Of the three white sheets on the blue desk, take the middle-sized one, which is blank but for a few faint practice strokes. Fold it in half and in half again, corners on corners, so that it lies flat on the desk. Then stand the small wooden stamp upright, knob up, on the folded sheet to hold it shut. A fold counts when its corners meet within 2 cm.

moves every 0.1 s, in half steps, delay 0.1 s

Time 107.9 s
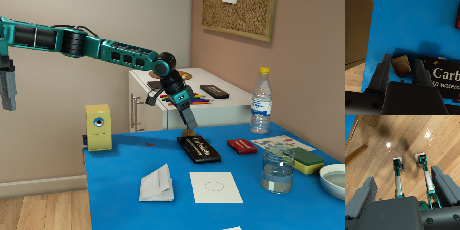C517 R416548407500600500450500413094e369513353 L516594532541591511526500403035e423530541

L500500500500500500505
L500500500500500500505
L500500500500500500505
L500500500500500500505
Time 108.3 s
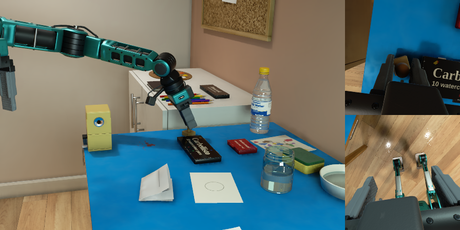C517 R416548407500600500450500413094e369513353 L516594532541591511526500403025e423530541

L500500500500500500505
L500500500500500500505
L500500500500500500505
hold
L500498498
L500484494500502500500
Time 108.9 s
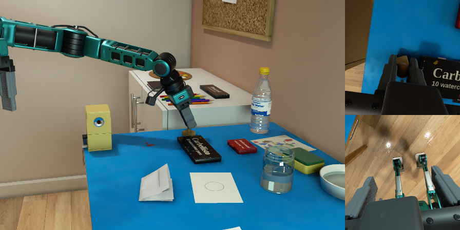C517 R416548407500600500450500413094e369513353 L516594532541591511526500403021e423530541

L497470488500504500505
L490458467500508500500
L485454443500514500500
L479458419500520500500
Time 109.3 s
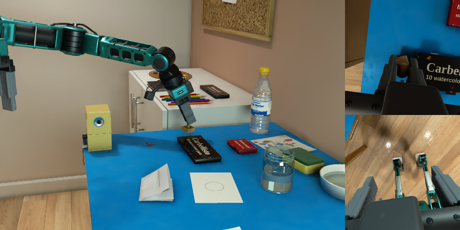C517 R416548407500600500450500413094e369513353 L514586526541591509521500402021e422527543

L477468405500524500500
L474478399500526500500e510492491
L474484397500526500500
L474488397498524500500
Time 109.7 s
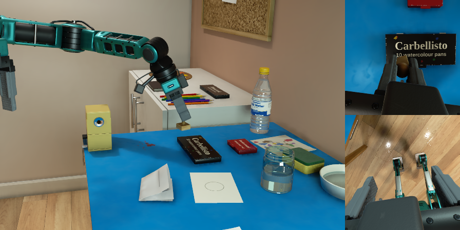C517 R416548407500600500450500413094e369513353 L509580505543590502502501400021e423526542

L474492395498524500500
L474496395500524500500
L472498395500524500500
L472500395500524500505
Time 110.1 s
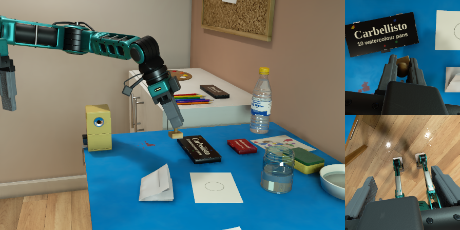C517 R416548407500600500450500413094e369513353 L503578482542590493484500401016e427528535

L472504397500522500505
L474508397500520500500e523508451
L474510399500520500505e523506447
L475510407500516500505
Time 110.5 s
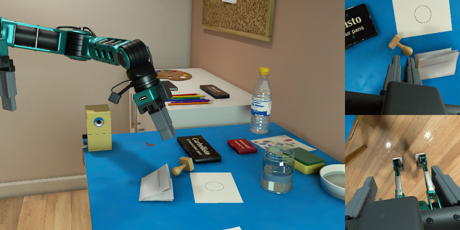C517 R416548407500600500450500413094e369513353 L497579458540590487467501405011e433531524

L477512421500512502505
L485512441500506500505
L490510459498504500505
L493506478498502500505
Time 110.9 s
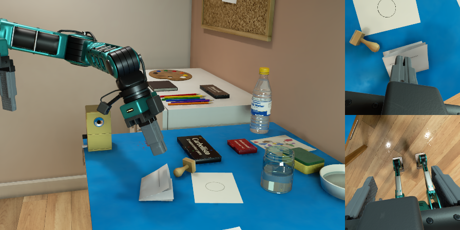C517 R416548407500600500450500413094e369513353 L493582442539591484460500408000e435533515

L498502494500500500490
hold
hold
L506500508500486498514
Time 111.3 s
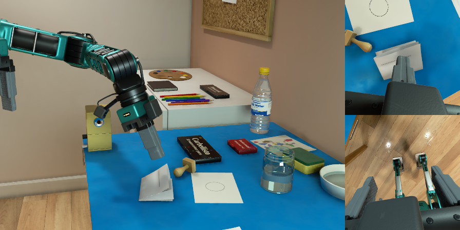C517 R416548407500600500450500413094e369513353 L493582441539591483460500408000e435533514

L513500515500472496528
L517502521502460494500
L522504527502450494536
L520504529502448492500
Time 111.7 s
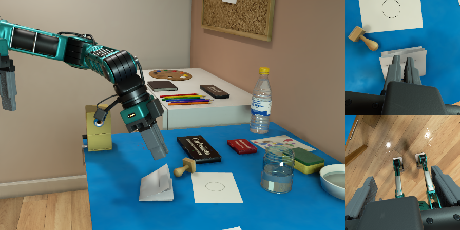C517 R416548407500600500450500413094e369513353 L496582445545589494483502401019e436534512

L520506529502448492522e505500478
L518508527502448492500e505502474
L515508525502446492500e504504468
L515510525502446494500
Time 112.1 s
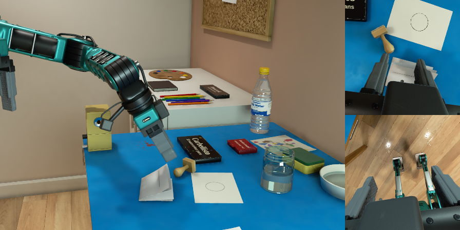C517 R416548407500600500450500413094e369513353 L500584451548587514524503403046e436535506

L515510525502448494500
L511512523502452492500
L509512520502456492500
L507510516500464494500
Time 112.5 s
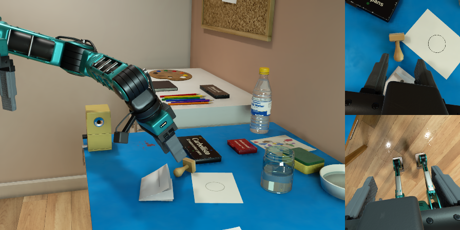C517 R416548407500600500450500413094e369513353 L503587456543584533559501420046e437537497

L505508512500474496500
L502504506502486498500
hold
L500500500500500500500
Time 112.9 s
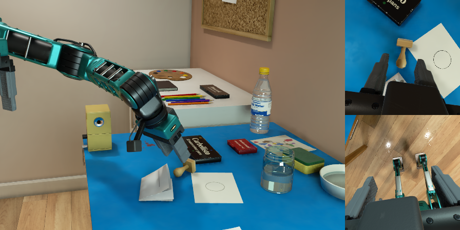C517 R416548407500600500450500413094e369513353 L504588458539583541572500431046e437537493

hold
L500502500
L502510502
L504520504
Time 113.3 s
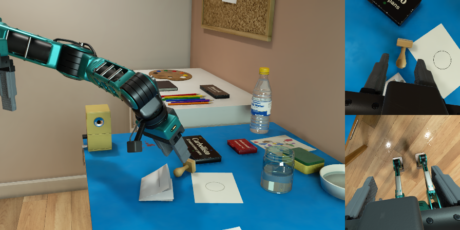C517 R416548407500600500450500413094e369513353 L504589459539583541572500431046e436538493

L504530504
L504536504
L504534504
L502528504
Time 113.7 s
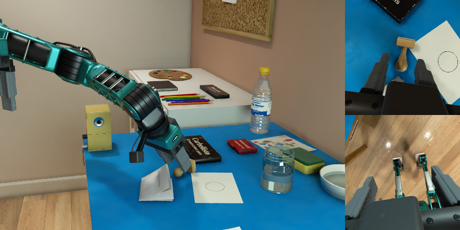C517 R416548407500600500450500413094e369513353 L505596459539583541572500431046e435540492

L500522502
L500516500
hold
hold
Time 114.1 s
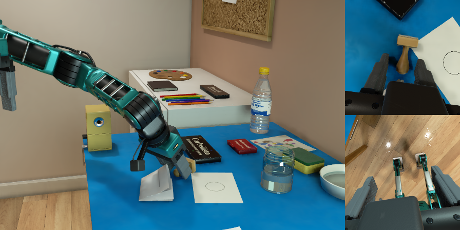C517 R416548407500600500450500413094e369513353 L505600460539583541572500431046e435542491

L500500500500500500494
hold
hold
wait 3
L500500500500500500494
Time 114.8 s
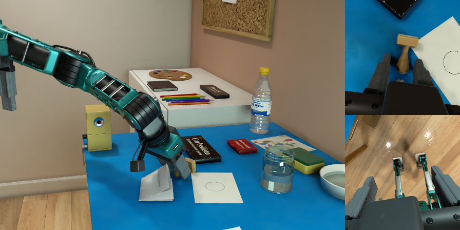C517 R416548407500600500450500413094e369513353 L505600460539583541572500431040e435542491

hold
L500500500500500500494
hold
L500500500500500500494
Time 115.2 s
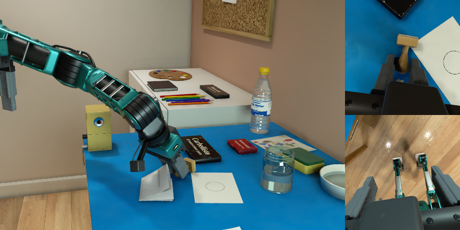C517 R416548407500600500450500413094e369513353 L505600460539583541572500431028e435542491

hold
L500500500500500500494
hold
L502498502500500500494
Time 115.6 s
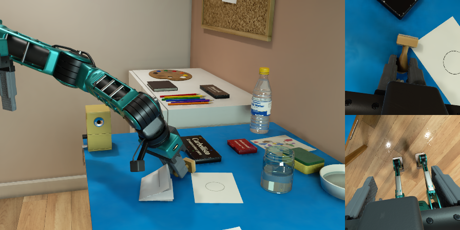C517 R416548407500600500450500413094e369513353 L505600460539583541572500431021e435542491

L502488502
L502476504
L504462504e509478510
L506450508
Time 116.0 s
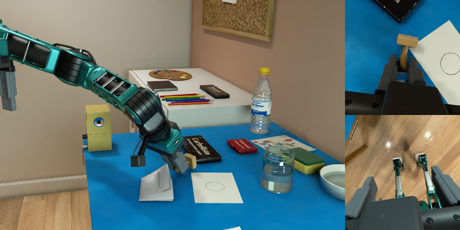C517 R416548407500600500450500413094e369513353 L506595460539583540572500431021e436539493

L509446510
L508452508
L504470504
hold
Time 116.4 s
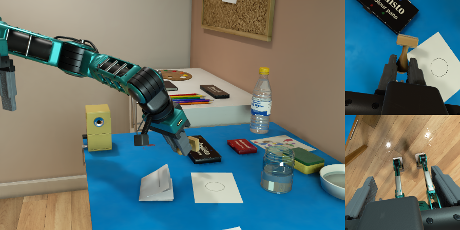C517 R416548407500600500450500413094e369513353 L507585462539583540572500431021e437535495

hold
hold
L498494496486494505500
L496486494472488508500
L491484490463484510500
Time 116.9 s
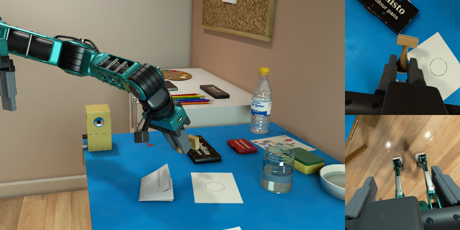C517 R416548407500600500450500413094e369513353 L507584461536586536574497433021e437535497

L487486485455480513500
L487488483453480515500
L485488483453480515500
L483488479451480515500e494506538
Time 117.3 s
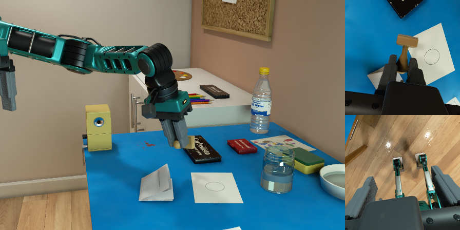C517 R416548407500600500450500413094e369513353 L504581458523597508584484448021e437535504

L483490479451480515500e492510539
L485492479451478515500e488518537
L483494477451478515500e484522539
L483494477451480513500
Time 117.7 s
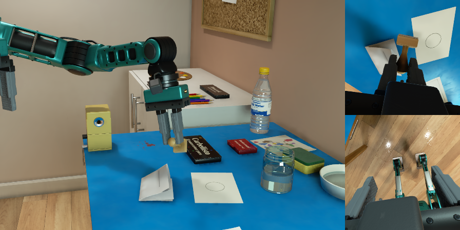C517 R416548407500600500450500413094e369513353 L500578453514596474593478471021e434539512

L483494477451480513500
L483496477451480515500
L485496477453480515500
L485498479453480515500
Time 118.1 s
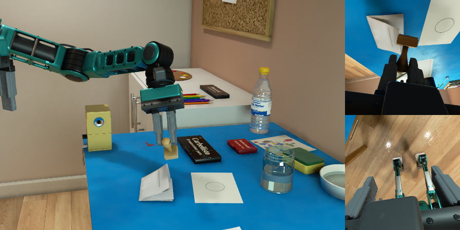C517 R416548407500600500450500413094e369513353 L496577448512581442598482494021e429546520

L485502479453480513500
L487506483455482513500
L487508485459484512500
L491510488469486510500
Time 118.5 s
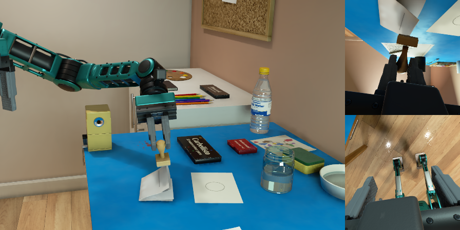C517 R416548407500600500450500413094e369513353 L493578444515557419599494514021e421556525

L494510492478490505500
L496506494488494503500
L500504498
hold
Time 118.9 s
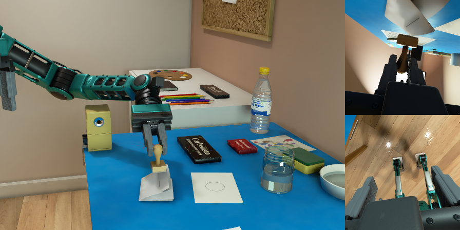C517 R416548407500600500450500413094e369513353 L492579442519546413598500521021e418559525

L500500500
L500502500
L500518500
L502534500498500500500
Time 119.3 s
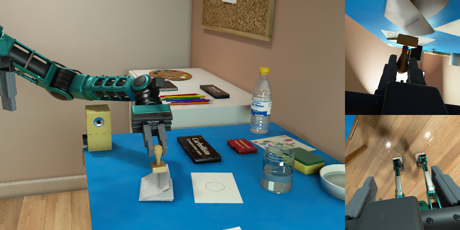C517 R416548407500600500450500413094e369513353 L492581442519546413598500521021e418560525

L504536500
L508532500
L508528500
L502532492
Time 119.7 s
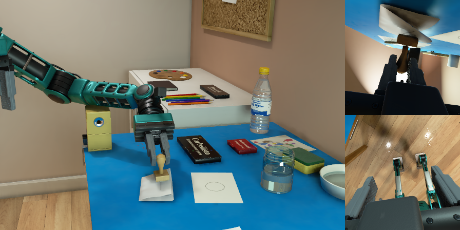C517 R416548407500600500450500413094e369513353 L495586444520545413598498522021e417561522

L497536486
L502504496500500502500
hold
L502504498
